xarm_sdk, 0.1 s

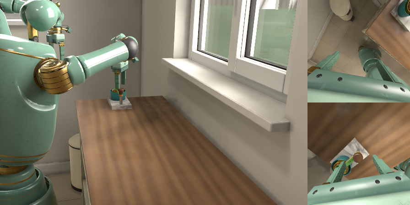R 564 10 130, 0 0 -100, -81 -59 0, 80. L 366 303 246, 0 0 -100, 0 -100 0, 110. Base. Camera -349 -1294 541, 63 72 -30, 76 -65 3
right.set_servo_cartesian([564.0, 10.0, 130.3, 179.9, 0.3, -54.1])
right.set_gripper_position(620)
left.set_servo_cartesian([366.3, 303.4, 245.8, -180.0, 0.0, 0.1])
left.set_gripper_position(850)
base.move(0.0, 0.0, 0.0)

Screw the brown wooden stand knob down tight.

right.set_servo_cartesian([559.6, 9.0, 149.7, 179.8, 0.2, -54.1])
left.set_servo_cartesian([366.2, 303.4, 245.9, -180.0, 0.0, 0.1])
